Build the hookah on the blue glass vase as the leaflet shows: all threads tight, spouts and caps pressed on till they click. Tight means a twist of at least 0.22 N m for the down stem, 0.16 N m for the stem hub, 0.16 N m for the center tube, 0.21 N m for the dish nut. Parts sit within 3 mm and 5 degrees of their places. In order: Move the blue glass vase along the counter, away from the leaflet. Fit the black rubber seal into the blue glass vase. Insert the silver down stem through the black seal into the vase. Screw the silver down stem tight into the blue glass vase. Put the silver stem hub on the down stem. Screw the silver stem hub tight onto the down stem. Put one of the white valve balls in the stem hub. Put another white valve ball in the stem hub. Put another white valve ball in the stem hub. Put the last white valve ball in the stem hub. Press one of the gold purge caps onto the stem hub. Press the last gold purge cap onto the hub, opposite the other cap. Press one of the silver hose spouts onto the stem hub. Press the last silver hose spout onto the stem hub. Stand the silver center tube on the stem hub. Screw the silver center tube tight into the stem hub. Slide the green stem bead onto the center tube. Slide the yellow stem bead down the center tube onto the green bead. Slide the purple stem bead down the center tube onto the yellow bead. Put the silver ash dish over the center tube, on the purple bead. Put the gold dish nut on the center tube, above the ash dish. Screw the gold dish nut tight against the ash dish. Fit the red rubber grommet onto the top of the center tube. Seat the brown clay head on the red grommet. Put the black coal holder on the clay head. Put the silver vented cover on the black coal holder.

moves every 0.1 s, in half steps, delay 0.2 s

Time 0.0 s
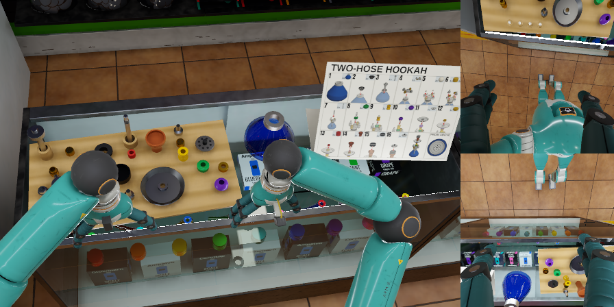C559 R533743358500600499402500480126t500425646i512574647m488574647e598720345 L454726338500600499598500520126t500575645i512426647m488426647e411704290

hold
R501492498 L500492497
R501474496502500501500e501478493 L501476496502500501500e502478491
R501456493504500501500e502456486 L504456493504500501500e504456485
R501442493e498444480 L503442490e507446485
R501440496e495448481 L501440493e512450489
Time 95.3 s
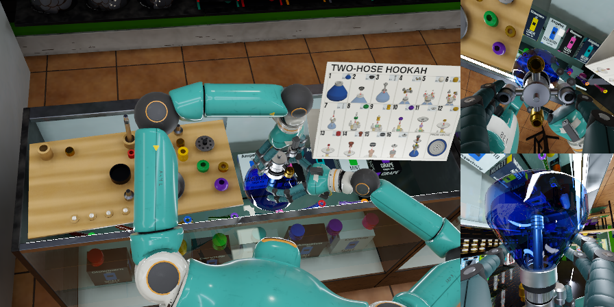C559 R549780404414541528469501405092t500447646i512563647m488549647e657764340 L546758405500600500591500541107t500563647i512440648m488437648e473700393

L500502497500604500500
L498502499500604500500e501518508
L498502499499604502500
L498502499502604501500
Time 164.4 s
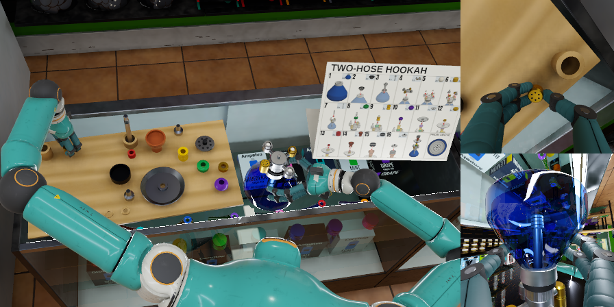C559 R549780404413541528469501405090t500448646i512562648m488549647e657764340 L400792429500600500422500562013t500516644i512485646m488485646e408719357

L545436499500502500500
L575440494500506500500
L594452493500510500500
L601462491500514500500
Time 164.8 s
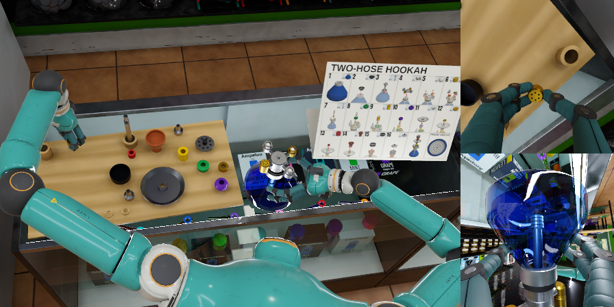C559 R549780404413541528469501405090t500448646i512562648m488549647e657764340 L407781428500600500423500563013t500516644i512485646m488485646e407718355

L604470490498514499500
L606474492498514499500
L606478492498514499500e519482521
L607476490498514499500
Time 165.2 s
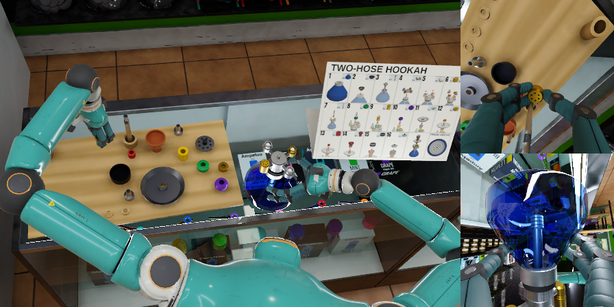C559 R549780404413541528469501405090t500448646i512562648m488549647e657764340 L429772426500600500429499571013t500515644i512485646m488485646e408716354

L607474490498516499500
L607478490498516499500
L607476493500514500500
L606476492500514500500e538474539
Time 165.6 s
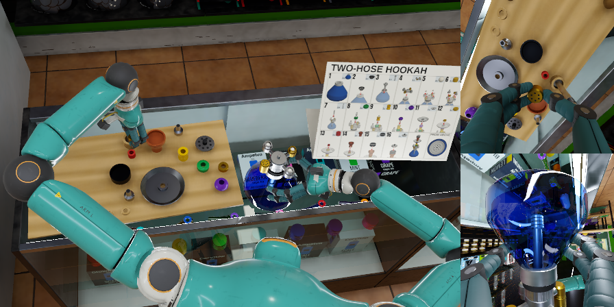C559 R549780404413541528469501405090t500448646i512562648m488549647e657764340 L453767423499600500438500578013t500515644i512485646m488485646e412712360

L606476492498514499500
L607476490500514497500
L607476490500514497500
L606476492498516499500
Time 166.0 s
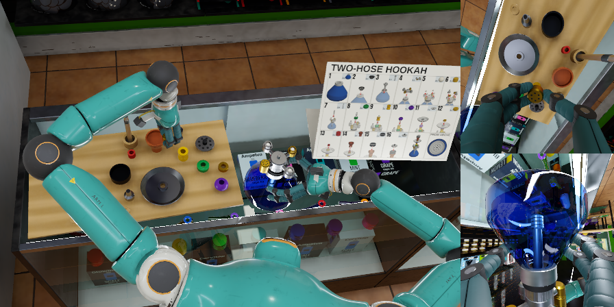C559 R549780404413541528469501405090t500448646i512562648m488549647e657764340 L476762421499600500446500584013t500515644i512485646m488485646e421707369

L606474492500516500500e566470539
L607476490500514500500
L605476489500514500500m500512495
L604476490498514499500
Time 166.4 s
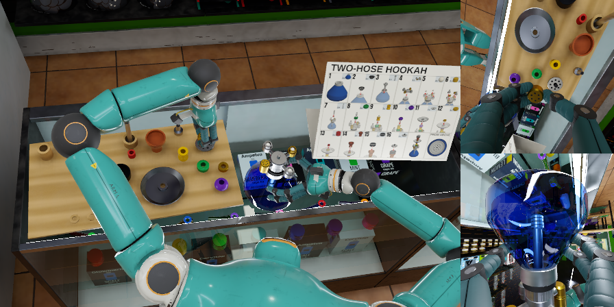C559 R549780404413541528469501405090t500448646i512562648m488549647e657764340 L499756418500600500456500590013t500515644i512485646m488485646e434701379

L606476492500514497500
L606476492501514498500
L607476490500514500500
L607480490500516500500e596484512
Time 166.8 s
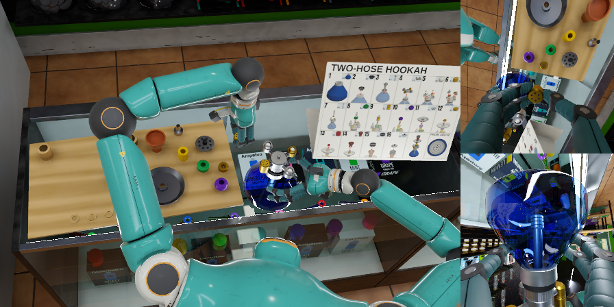C559 R549780404413541528469501405090t500448646i512562648m488549647e657764340 L522751416500600500466500594013t500515644i512485646m488485646e452697386

L607488490500514500500e597490508
L601498491501512498500e594498505
L582514495498508499500e574506504
L557520498500506497500e551508504
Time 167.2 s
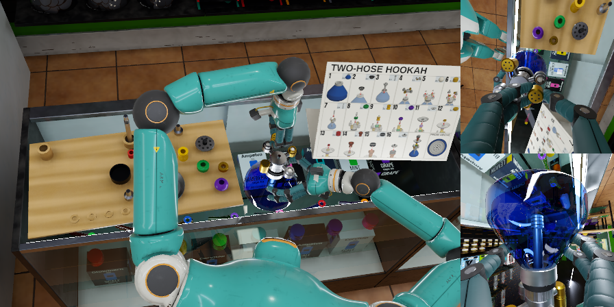C559 R549780404413541528469501405090t500448646i512562648m488549647e657764340 L546747413499600500476500597013t500515644i512485646m488485646e473694389

L528518500e525508505
L507504501501500498500e504502501
L499502502
hold
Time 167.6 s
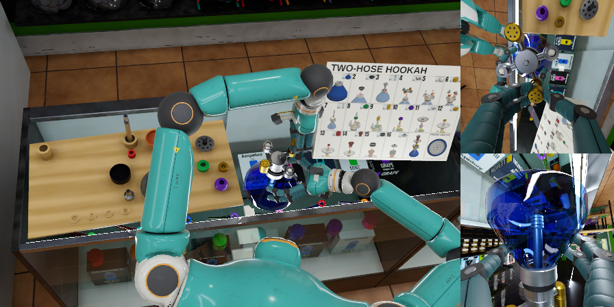C559 R549780404413541528469501405090t500448646i512562648m488549647e657764340 L556750412500600500480500598013t500515644i512485646m488485646e485695390

L499502502
L496508502493500499500
L495514503487500497500
L496516502488500495500
L499514502493500496500
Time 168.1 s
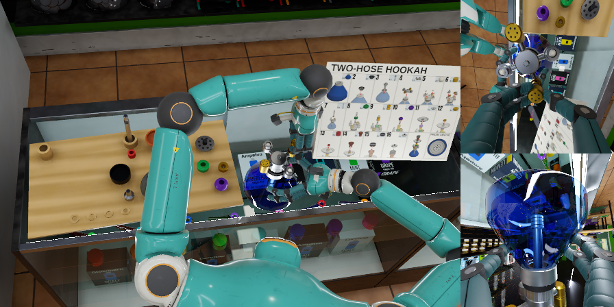C559 R549780404413541528469501405090t500448646i512562648m488549647e657764340 L556750412500600498480502598013t500515644i512485646m488485646e485696390

L499512502496500499500
L499512502
L500514503
L500514503
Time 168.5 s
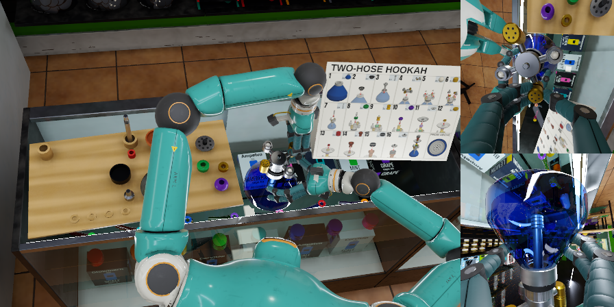C559 R549780404413541528469501405090t500448646i512562648m488549647e657764340 L555753412503600492480509598013t500515644i512485646m488485646e484699392

L499514502
L499516502
hold
hold
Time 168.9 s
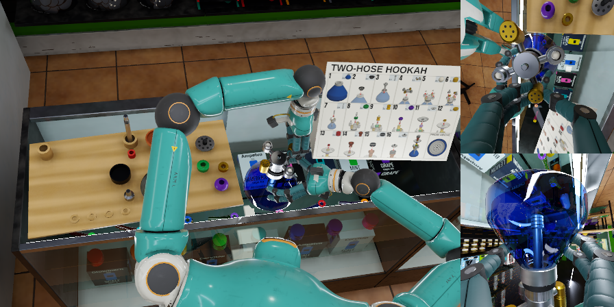C559 R549780404413541528469501405090t500448646i512562648m488549647e657764340 L555755412503600492480509598012t500515644i512486646m488486646e483699393

L499502502
L499494502
L499494502
hold
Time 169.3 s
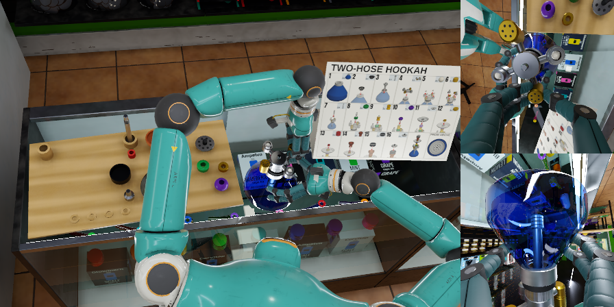C559 R549780404413541528469501405090t500448646i512562648m488549647e657764340 L555755412503600492480509598012t500515644i512486646m488485646e484700393

hold
L499498502t500493498i500506498m500507498
Lt500499500i500501500m500501500
L499480502t500501500i500498500m500499500
L497458503t500499499i500500499m500500499
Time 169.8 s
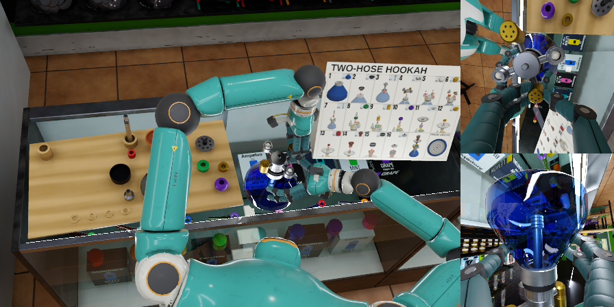C559 R549780404413541528469501405090t500448646i512562648m488549647e657764340 L555755412502600492480509598014t500516645i512485646m488485646e484699393

L484442510500502500500t500500499i500500499m500500499
L465446520500504500500t500505500i500494500m500494500
L437472536500506500500t500514501i500486501m500486501
L415502546502510501500
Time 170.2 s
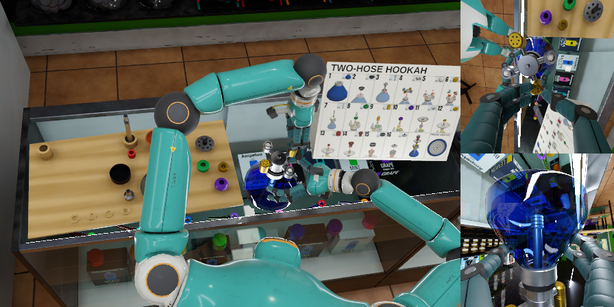C559 R549780404413541528469501405090t500448646i512562648m488549647e657764340 L553745413502600492481508598015t500517644i512484646m488484646e483697391

L404524550503512503500i500491500m500491500
L407534550503512503500t500504500
L408538548502514501500i500498500
L409540550503514500500
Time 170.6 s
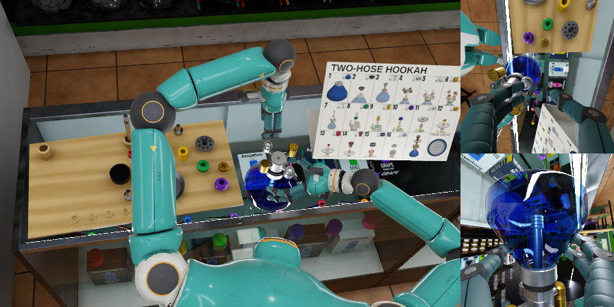C559 R549780404413541528469501405090t500448646i512562648m488549647e657764340 L535746422501600494488507599041t500530645i512471647m488471647e471698391

L409540550504514501500e440520494
L408540548504512501500e444518492
L409538547504512501500
L408540548504514501500
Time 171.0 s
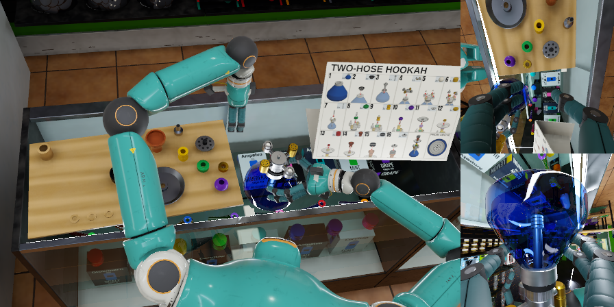C559 R549780404413541528469501405090t500448646i512562648m488549647e657764340 L515754433501600496498504600043t500531645i512470647m488470647e457703391

L409538550504514501500
L411542548502512501500
L413550545502510501500
L420558543503508500500
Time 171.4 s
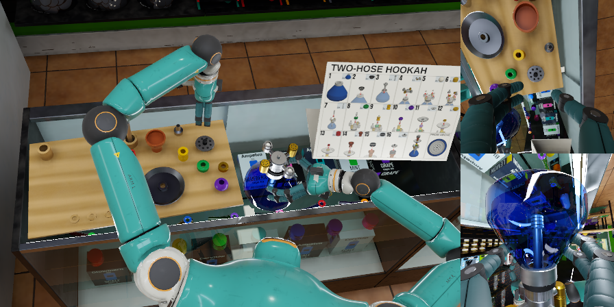C559 R549780404413541528469501405090t500448646i512562648m488549647e657764340 L495763443500600498508502600043t500531645i512470647m488470647e446709390

L438564534503506500500
L457568524502504501500
L479564513502502501500
L491554508
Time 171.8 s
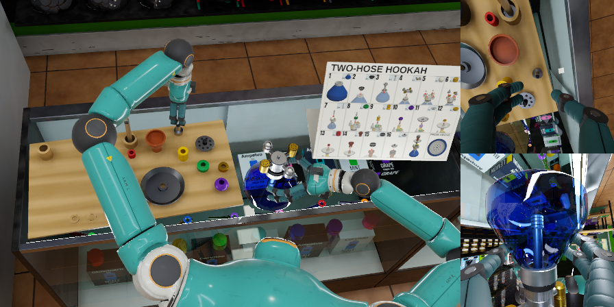C559 R549780404413541528469501405090t500448646i512562648m488549647e657764340 L480775451500600500514500599043t500531645i512470647m488470647e439716389

L497530503
hold
hold
L503522500e502500501
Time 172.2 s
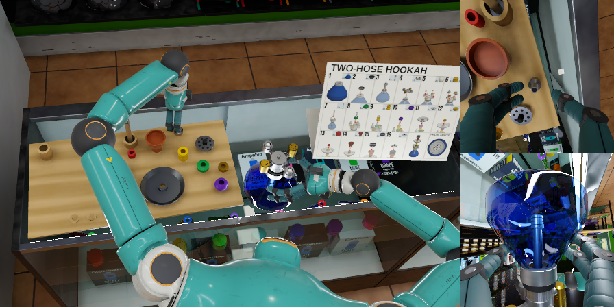C559 R549780404413541528469501405090t500448646i512562648m488549647e657764340 L478784452500600500515500599043t500531645i512470647m488470647e438720390

L504540498
L503546497
L500542500
L500534503
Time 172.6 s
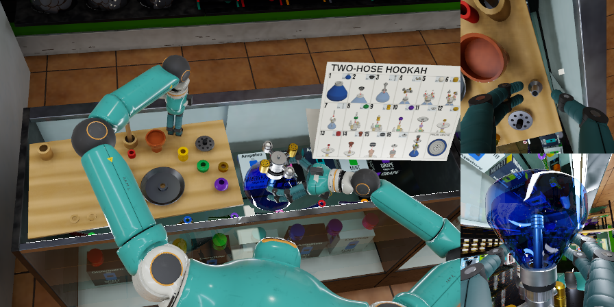C559 R549780404413541528469501405090t500448646i512562648m488549647e657764340 L478790451500600500514500599043t500531645i512470647m488470647e438721390

L500526503
L500514503
hold
hold
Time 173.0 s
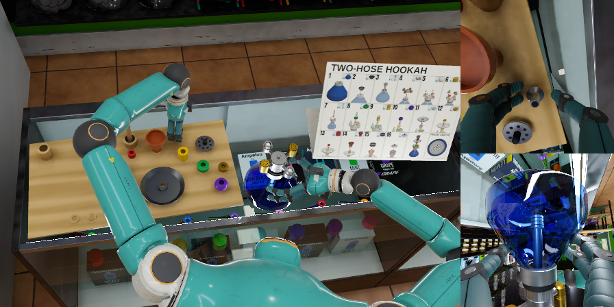C559 R549780404413541528469501405090t500448646i512562648m488549647e657764340 L478796451500600500514500599043t500531645i512470647m488470646e438724391

L499502502t500495500i500505500m500505500
hold
hold
L500500503t500495500i500505500m500505500
Lt500495500i500505500m500505500
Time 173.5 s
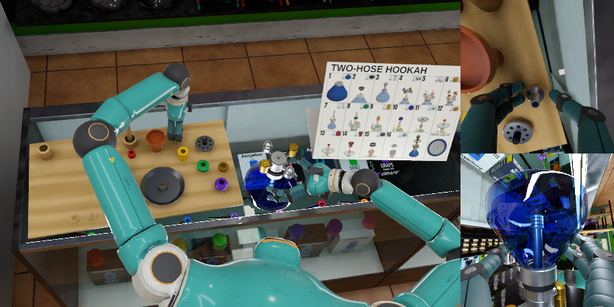C559 R549780404413541528469501405090t500448646i512562648m488549647e657764340 L478796451500600500514500599036t500527645i512473646m488473646e438724391

Li500505500
Lt500495500i500505500m500504500
Lt500496500i500505500m500504500
Lt500496500i500505500m500504500
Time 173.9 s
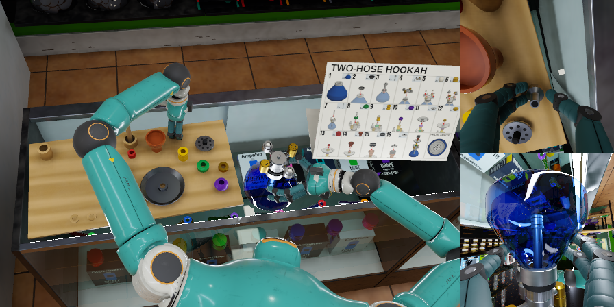C559 R549780404413541528469501405090t500448646i512562648m488549647e657764340 L478796451500600500514500599026t500522645i512479646m488478646e438724391

L499500502t500501500i500505500m500505500
L499488502t500494498i500504499m500504499
L500476500t500487495i500508497m500508497
L502480501t500481492i500511495m500511495
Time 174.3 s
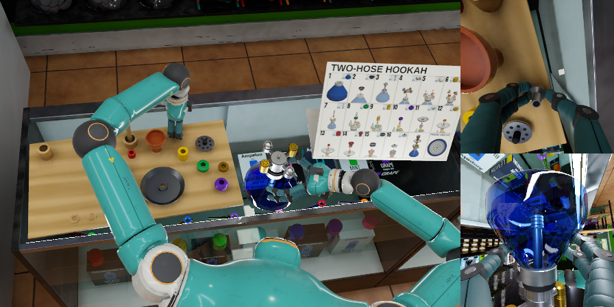C559 R549780404413541528469501405090t500448646i512562648m488549647e657764340 L478795451500600500514500599022t500521646i512482647m488481647e438724391

Lt500483493
Lt500484494i500512496m500512496
hold
hold
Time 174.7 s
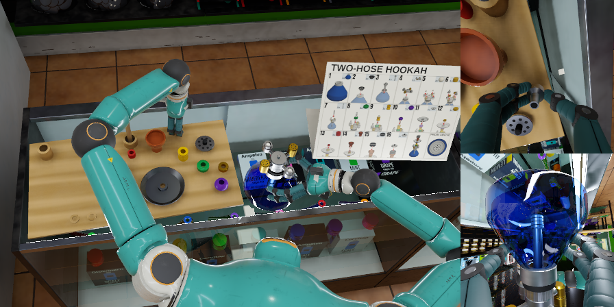C559 R549780404413541528469501405090t500448646i512562648m488549647e657764340 L478792451500600500514500599017t500517644i512483646m488482646e437722390

Li500513495m500513496
L508490496500502500500
L522468489500506500500
L542448478500510500500
L559438466500514500500
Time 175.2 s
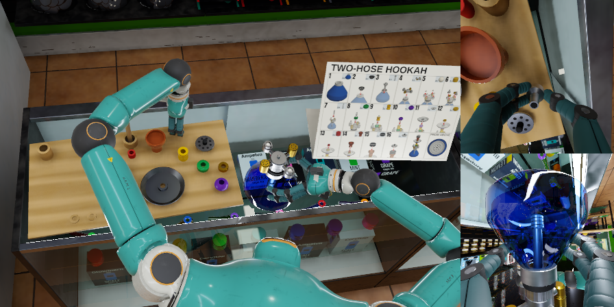C559 R549780404413541528469501405090t500448646i512562648m488549647e657764340 L479790450500600500516500599017t500517645i512483646m488482646e437722390

L571434458498520499500
L578438456497526500500
L580442454499530502500e533466504
L580444454500530500500e536466504
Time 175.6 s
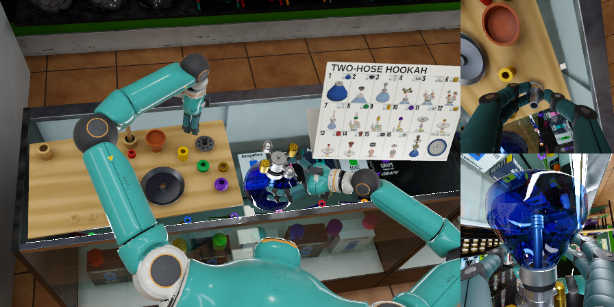C559 R549780404413541528469501405090t500448646i512562648m488549647e657764340 L493776442500600500528500596017t500517645i512483646m488482646e440716390

L581444453498530499500e539470506
L582448454497532500500e545472509
L582446454500532500500
L582444454500530500500
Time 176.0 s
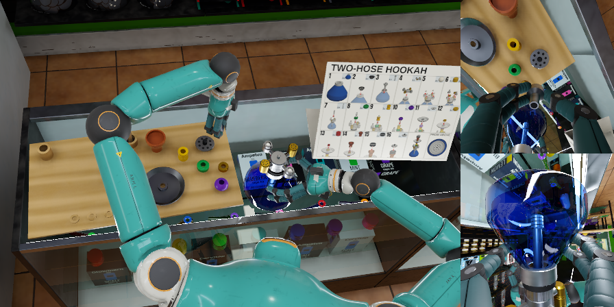C559 R549780404413541528469501405090t500448646i512562648m488549647e657764340 L510764432500600500549500587017t500517645i512483646m488482646e447709390

L584448452498530499500
L585456451498528499500
L575470456500522500500
L562490466500514500500
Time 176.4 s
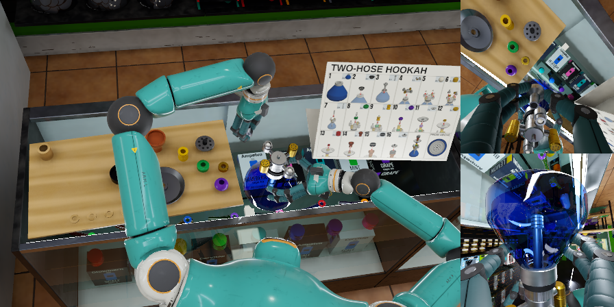C559 R549780404413541528469501405090t500448646i512562648m488549647e657764340 L529752421500600500568500573017t500517645i512483646m488482646e459703392

L538502479500508500500
L516504493
L503502500498502499500
hold
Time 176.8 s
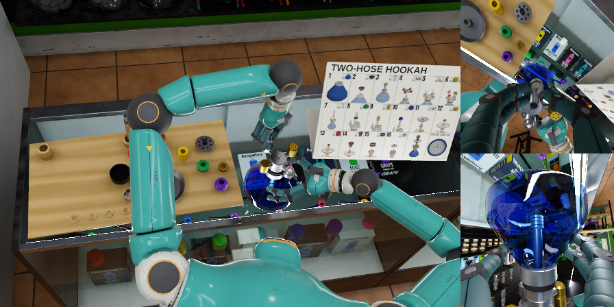C559 R549780404413541528469501405090t500448646i512562648m488549647e657764340 L540750414500600501575500566017t500517645i512483646m488482646e469700393

hold
L499506507493500499500
L501510508487500500500
L499512507489500501500
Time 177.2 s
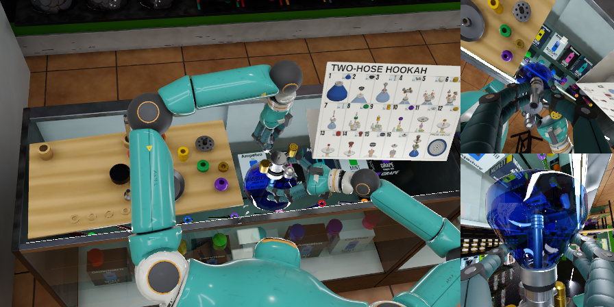C559 R549780404413541528469501405090t500448646i512562648m488549647e657764340 L540750414500600499575500566017t500517645i512483646m488482646e469701393

L499512504
L500512503
L500512503
L500514503
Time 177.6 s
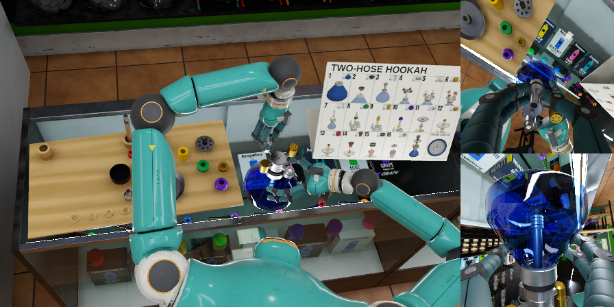C559 R549780404413541528469501405090t500448646i512562648m488549647e657764340 L540752415500600493575505566017t500517645i512483646m488482646e471703394

L499514502
L499512502
L500512503
L499512504
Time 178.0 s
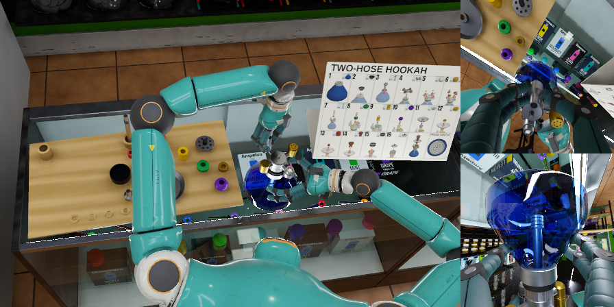C559 R549780404413541528469501405090t500448646i512562648m488549647e657764340 L540754415500600493575504566017t500517645i512483646m488482646e470704395

hold
hold
L499502504
L499494504
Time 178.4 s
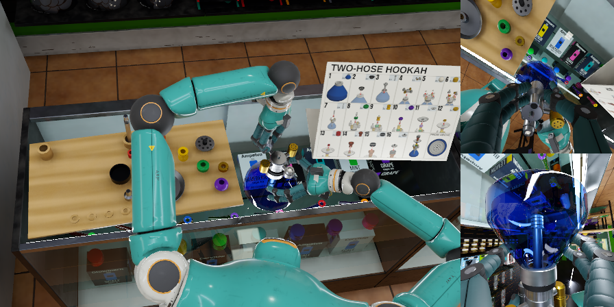C559 R549780404413541529469501405090t500448646i512562648m488549647e657764340 L540755415500600493575504566016t500516645i512483646m488482646e470704395

L499494504
L499494504500500500500
hold
hold
L499498504t500493497i500506498m500507497
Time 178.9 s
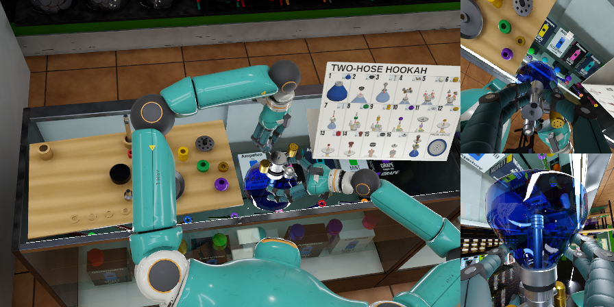C559 R549780404413541528469501405090t500448646i512562648m488549647e657764340 L540754415500600493575505566017t500517645i512483646m488482646e470704395

L499496504t500500499i500501500m500501500
L499478504t500502500i500499500m500498500
L497458503t500501500m500499500e506478489
L490450500500502500500t500501500i500499499m500499499e497474485
L473462495500506500500t500508500i500492500m500492500
L441482490500514500500t500512500i500488500m500490500
